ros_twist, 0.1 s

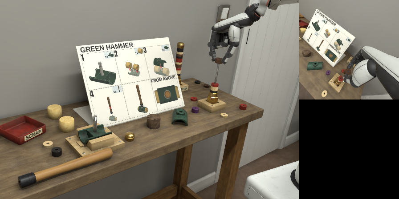R 586 18 221, -8 15 -99, 91 43 -1, 11, tips 21 43 176, 22 88 178, 9 64 89, -14 61 80, -31 59 72. Base. Camera -366 848 561, 80 -44 -41, -45 -89 7

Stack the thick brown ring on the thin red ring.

twist: {linear: {x: 0.004, y: 0.000, z: -0.025}, angular: {x: 0.00, y: 0.00, z: 0.00}}
gripper: {position: 0.000}
thumb: {thumb_x: 0.000, thumb_y: 0.000, thumb_z: 0.000}
index: {index_x: 0.000, index_y: 0.000, index_z: 0.000}
middle: {middle_x: 0.000, middle_y: 0.000, middle_z: 0.000}
ring: {ring_x: 0.000, ring_y: 0.000, ring_z: 0.000}
little: {little_x: 0.000, little_y: 0.000, little_z: 0.000}
cmd_vel: {linear: {x: 0.000, y: 0.000}, angular: {z: 0.00}}
